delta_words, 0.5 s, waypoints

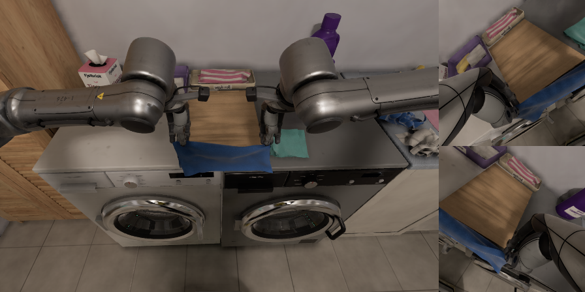R 124 405 370, 0 96 -27, 0 27 96, 0, tips 19 49 131, 25 58 135, 6 59 135, -11 55 132. L -96 406 370, 1 96 -27, 0 -27 -96, 0, tips 18 -48 132, 24 -62 135, 7 -61 135, -11 -57 131. Base. Head 0 49. Camera 552, 0 75 66, 100 0 0

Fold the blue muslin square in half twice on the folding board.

R right 0t500511495i498492496m500496498r500500500 L right 0t501489495i499509497m500505498 B500500500
